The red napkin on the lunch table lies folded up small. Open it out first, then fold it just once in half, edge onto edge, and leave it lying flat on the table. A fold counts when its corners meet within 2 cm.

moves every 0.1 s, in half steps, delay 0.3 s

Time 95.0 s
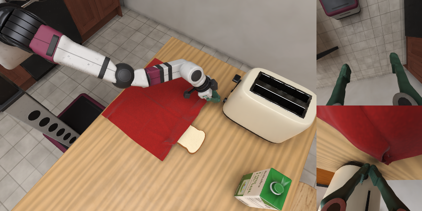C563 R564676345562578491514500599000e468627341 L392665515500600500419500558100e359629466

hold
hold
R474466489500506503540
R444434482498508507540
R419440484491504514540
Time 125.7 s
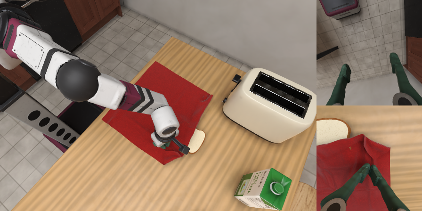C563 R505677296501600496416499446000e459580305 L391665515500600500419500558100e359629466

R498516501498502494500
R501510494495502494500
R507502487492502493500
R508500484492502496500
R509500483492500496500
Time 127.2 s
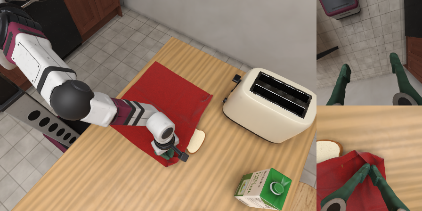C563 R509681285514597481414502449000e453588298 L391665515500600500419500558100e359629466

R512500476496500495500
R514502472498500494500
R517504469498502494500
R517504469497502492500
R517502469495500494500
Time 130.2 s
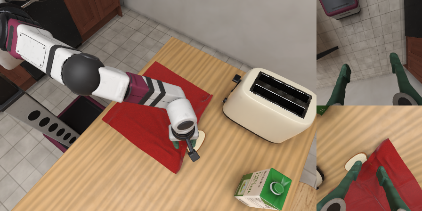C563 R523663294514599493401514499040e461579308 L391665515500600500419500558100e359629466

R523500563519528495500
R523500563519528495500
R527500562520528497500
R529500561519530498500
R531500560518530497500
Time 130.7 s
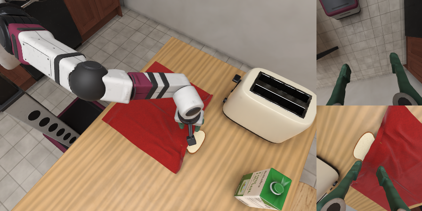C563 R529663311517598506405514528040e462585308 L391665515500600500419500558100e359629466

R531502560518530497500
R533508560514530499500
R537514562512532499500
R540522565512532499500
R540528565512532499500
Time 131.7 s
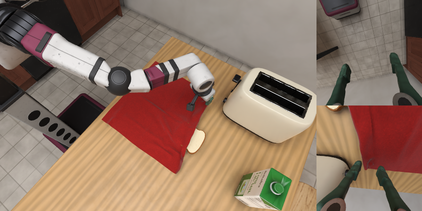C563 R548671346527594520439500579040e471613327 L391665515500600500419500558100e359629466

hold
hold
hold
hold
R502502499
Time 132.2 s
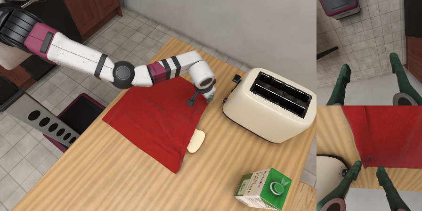C563 R550672348528594520443500582040e472615334 L391665515500600500419500558100e359629466

hold
R500500500
hold
hold
R502512506502502496494
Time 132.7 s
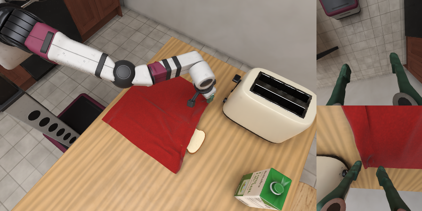C563 R550673348528594520443500582040e473615335 L391665515500600500419500558100e359629466

R507526512506502491500
R508532514507500490500
R507530512507500492500
R503526508
R501518502
R498510501499500498500
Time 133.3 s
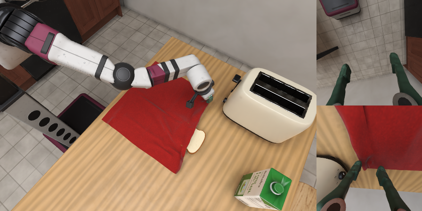C563 R551677350533592522444500583040e471618335 L391665515500600500419500558100e359629466

R500502500
hold
hold
hold
R500500500500500500490
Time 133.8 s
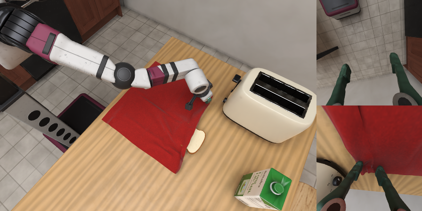C563 R552682351535591523443500582034e471620337 L391665515500600500419500558100e359629466

R500500500500500500490
R500500500500500500490
hold
R498500501500500500490
R498500501500500500490
R500500500500500500490
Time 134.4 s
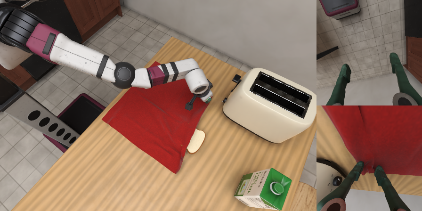C563 R552682351535591523443500582026e471620338 L391665515500600500419500558100e359629466

R500500500500500500492
R500498500500500500494
hold
R500500500500500500495
hold
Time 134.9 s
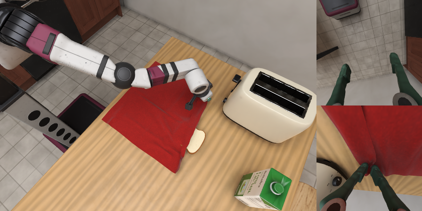C563 R552682351535591523443500583005e471620338 L391665515500600500419500558100e359629466

hold
hold
hold
hold
hold
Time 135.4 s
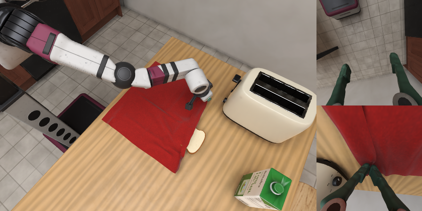C563 R552682351535591523443500582001e471620338 L391665515500600500419500558100e359629466

hold
hold
R506480495493498498500
R513462490484496495500
R515456486481496495500
R513458487481498495500
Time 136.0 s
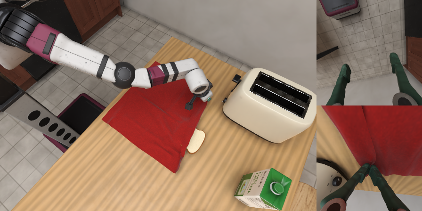C563 R552682351535591523443501582000e471620337 L391665515500600500419500558100e359629466

R514458489481498495500
R514462489481496495500
R509478496
hold
hold
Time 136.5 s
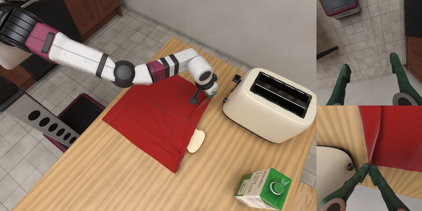C563 R555670348539592509442517579001e472617337 L391665515500600500419500558100e359629466

hold
hold
hold
R502502499
hold
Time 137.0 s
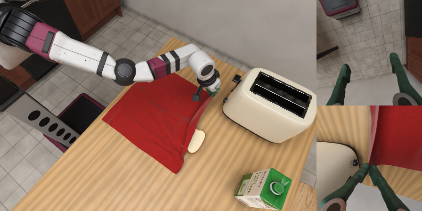C563 R557667348540592505441522578001e473617338 L391665515500600500419500558100e359629466

hold
hold
hold
hold
hold
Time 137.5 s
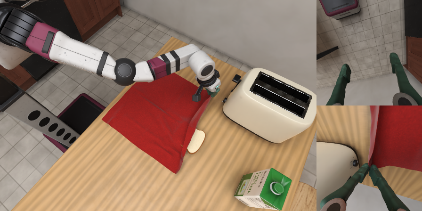C563 R557668348540592505441521578001e473617338 L391665515500600500419500558100e359629466

hold
hold
hold
hold
hold
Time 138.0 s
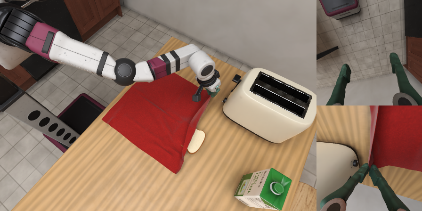C563 R557667347540592505441522578001e473616338 L391665515500600500419500558100e359629466

hold
hold
hold
hold
hold
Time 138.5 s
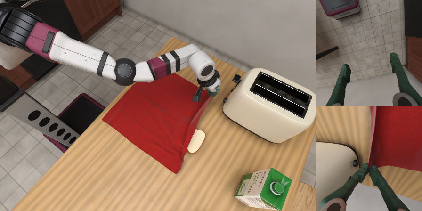C563 R557668347540592505441521578001e473616338 L391665515500600500419500558100e359629466

hold
hold
hold
hold
hold
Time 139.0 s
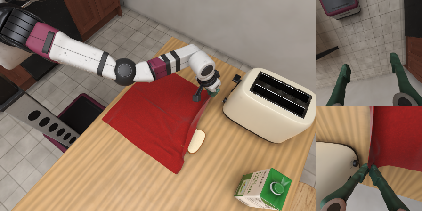C563 R557668347540592505441521578001e473616338 L391665515500600500419500558100e359629466

hold
hold
hold
hold
hold
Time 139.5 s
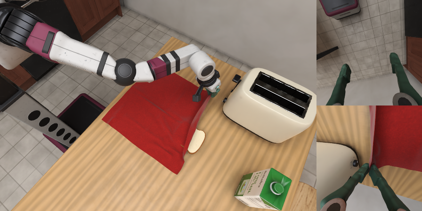C563 R557668347540592505441521578001e473616338 L391665515500600500419500558100e359629466

hold
hold
R511510494493506490500
R522520489487510480500
R523526485486510478500
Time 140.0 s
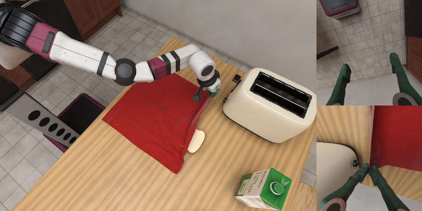C563 R557668347540592505441521578001e473616338 L391665515500600500419500558100e359629466

R519528485487510477500
R515528486487504480500
R509528486487498483500
R505530484488498484500
R502530483490498487500
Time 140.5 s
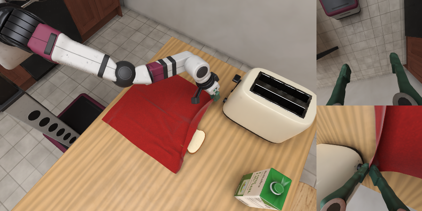C563 R561673345553584493451537579001e471623340 L391665515500600500419500558100e359629466

R502518489494498492500
hold
R500500500
hold
hold
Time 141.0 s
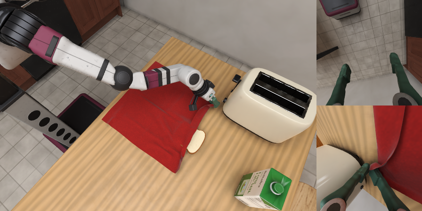C563 R563680341563576486455550574001e467629341 L391665515500600500419500558100e359629466

hold
hold
hold
hold
hold
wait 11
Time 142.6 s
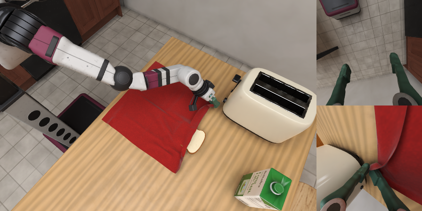C563 R563680341563576486455551574001e467630341 L391665515500600500419500558100e359629466

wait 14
R494480505502500503500
R487460510504498505500
R487452510503496508500
R493452508503496508500
R506452505
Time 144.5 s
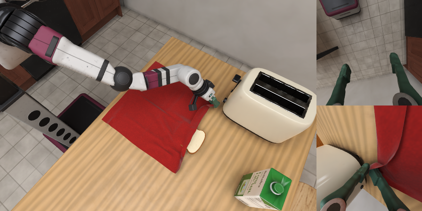C563 R562679341563577486455550574002e467629339 L392665515500600500419500558100e359629466

R514456502
R518464504
R518474507
R509498508498502497500
R500524510
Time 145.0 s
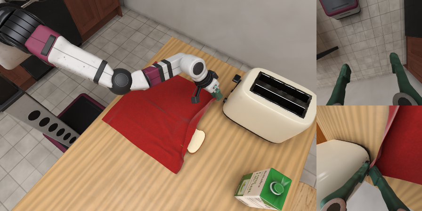C563 R562666343560579490451547574002e469623334 L391665515500600500419500558100e359629466

R497536510498502497500
R496534508498502497500
R498534507496500495500
R501534504496502495500
R504530505496502495500
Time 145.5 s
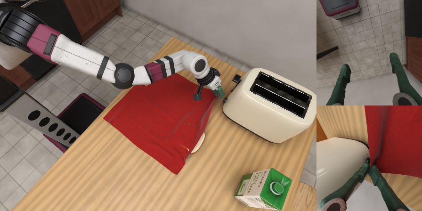C563 R564667345561578487453548574002e470624340 L391665515500600500419500558100e359629466

R504530505495502494500
R504530502495502494500
R504528499496502495500
R503516500498502497500
hold
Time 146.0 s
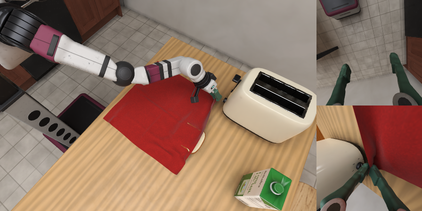C563 R564676347564575484456553573002e469629346 L391665515500600500419500558100e359629466

hold
hold
hold
hold
hold
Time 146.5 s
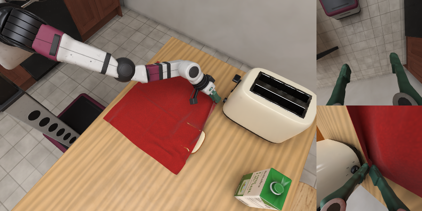C563 R565680347566573482458555572002e469630350 L391665515500600500419500558100e359629466

hold
hold
hold
hold
hold
hold
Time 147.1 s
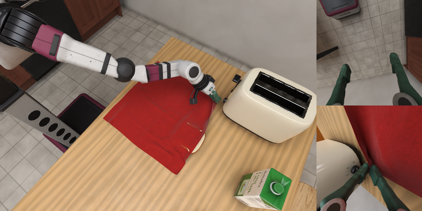C563 R565680346566573482458555572001e469630350 L391665515500600500419500558100e359629466

hold
hold
hold
hold
hold
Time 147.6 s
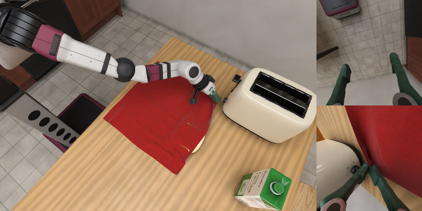C563 R565680347566573482458555572001e469630350 L391665515500600500419500558100e359629466

hold
hold
hold
hold
hold
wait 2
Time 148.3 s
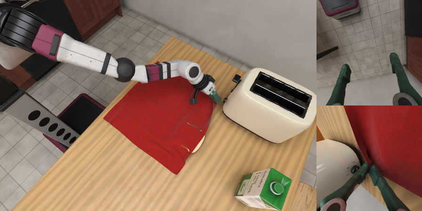C563 R565680347566573482458555572001e469630350 L391665515500600500419500558100e359629466

hold
hold
hold
hold
hold
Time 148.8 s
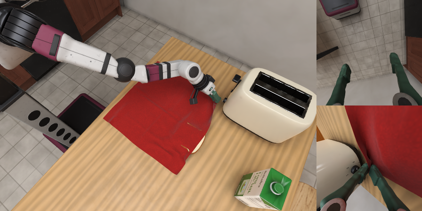C563 R565680347566573482459555572001e469630350 L391665515500600500419500558100e359629466

hold
hold
hold
hold
hold
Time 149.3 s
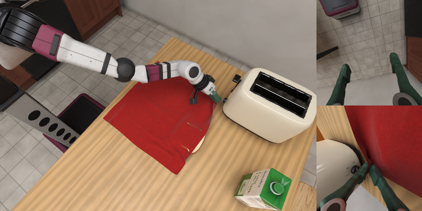C563 R565680347566573482459555572001e469630350 L391665515500600500419500558100e359629466

hold
hold
hold
hold
hold
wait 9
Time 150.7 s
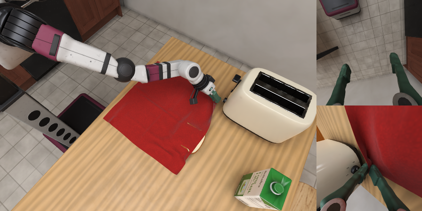C563 R565680347566573482459555572001e469630350 L391665515500600500419500558100e359629466

hold
hold
hold
hold
hold
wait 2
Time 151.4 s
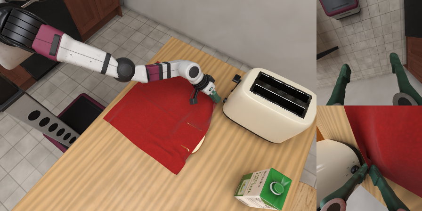C563 R565680347565573482458555572001e469630350 L391665515500600500419500558100e359629466

hold
hold
hold
hold
hold
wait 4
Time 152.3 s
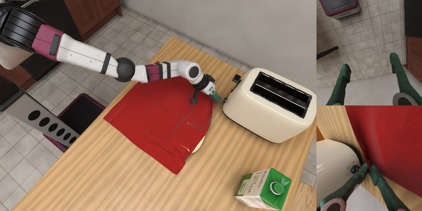C563 R565680347566573482458555572001e469630350 L391665515500600500419500558100e359629466

hold
hold
hold
hold
hold
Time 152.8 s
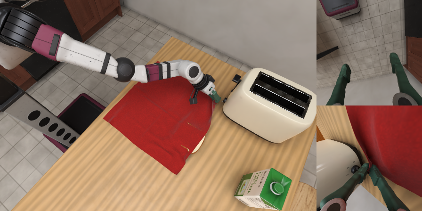C563 R565680347566573482458555572001e469630350 L391665515500600500419500558100e359629466

hold
hold
hold
hold
hold
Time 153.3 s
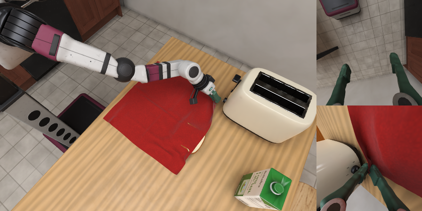C563 R565680347566573482459555572001e469630350 L391665515500600500419500558100e359629466

hold
hold
hold
hold
hold
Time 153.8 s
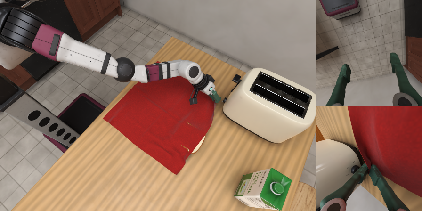C563 R565680347566573482459555572001e469630350 L391665515500600500419500558100e359629466

hold
hold
hold
hold
hold
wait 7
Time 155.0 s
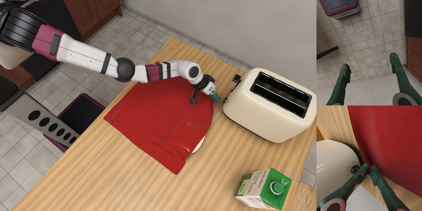C563 R565680347566573482458555572001e469630350 L391665515500600500419500558100e359629466

hold
hold
hold
hold
hold
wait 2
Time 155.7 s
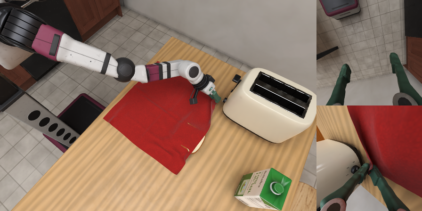C563 R565680347565573482458555572001e469630350 L391665515500600500419500558100e359629466

hold
hold
hold
hold
hold
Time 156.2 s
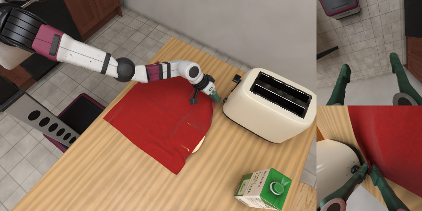C563 R565680347566573482458555572001e469630350 L391665515500600500419500558100e359629466

hold
hold
hold
hold
hold
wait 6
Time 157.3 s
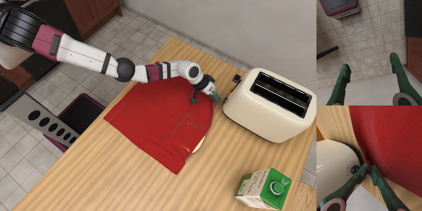C563 R565680347566573482458555572001e469630350 L391665515500600500419500558100e359629466

hold
hold
hold
hold
hold
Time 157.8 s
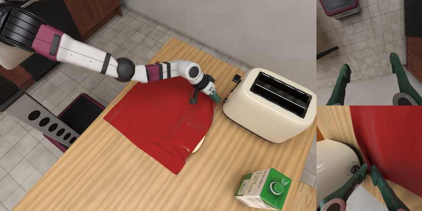C563 R565680347566573482458555572001e469630350 L391665515500600500419500558100e359629466

hold
hold
hold
hold
hold
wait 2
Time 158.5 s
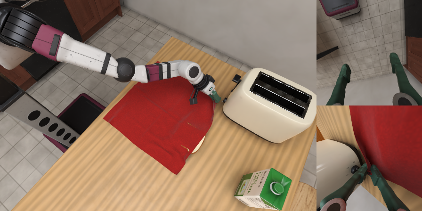C563 R565680347566573482459555572001e469630350 L391665515500600500419500558100e359629466

hold
hold
hold
hold
hold
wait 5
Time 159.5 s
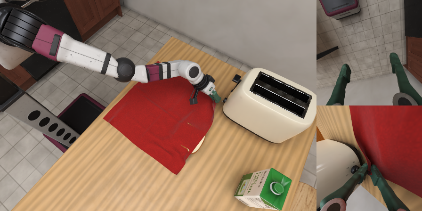C563 R565680347566573482458555572001e469630350 L391665515500600500419500558100e359629466

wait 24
R500500500500500500510
hold
hold
hold
hold
hold
hold
hold
hold
hold
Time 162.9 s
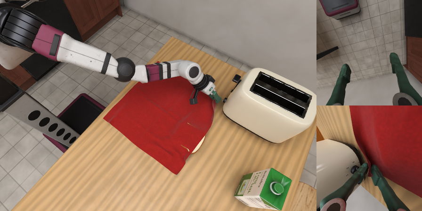C563 R565680347565573482458555572008e469630351 L391665515500600500419500558100e359629466

R494490499
R480474500
R465464497
R454460490
R452458486
R451458485
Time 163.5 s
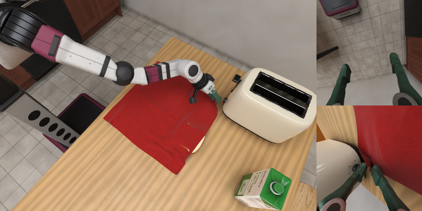C563 R562676347566573481459555572011e466632340 L392665515500600500419500558100e359629466

R460466488
R481484495
hold
hold
hold
